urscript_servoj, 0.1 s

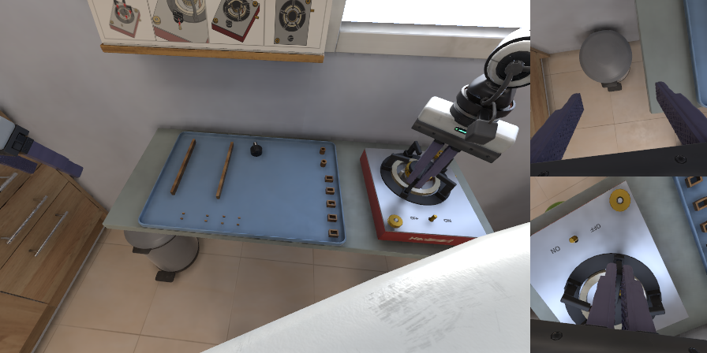R joints 69 97 -72 122 -89 86 86, 317 -440 118, 1 0 -100, 87 49 1, 7. L joints 96 51 -97 85 -89 70 -172, 590 286 144, 28 -13 -95, -44 -90 0, 93. Torso joints 337. Base. Head -20 52. Camera 141 -26 519, 58 -21 -79, -34 -94 0
servoj([1.2071, 1.6860, -1.2495, 2.1243, -1.5577, 1.5080, 1.5079]) # right
rq_move(240) # right
servoj([1.6747, 0.8954, -1.6984, 1.4909, -1.5480, 1.2194, -2.9938]) # left
rq_move(69) # left
set_torso([0.337])
set_base([0.000, 0.000, 0.0000])
set_head([-0.3499, 0.9060])

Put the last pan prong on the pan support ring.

servoj([1.2051, 1.6870, -1.2509, 2.1260, -1.5595, 1.5049, 1.5086]) # right
rq_move(246) # right
set_head([-0.3492, 0.9043])
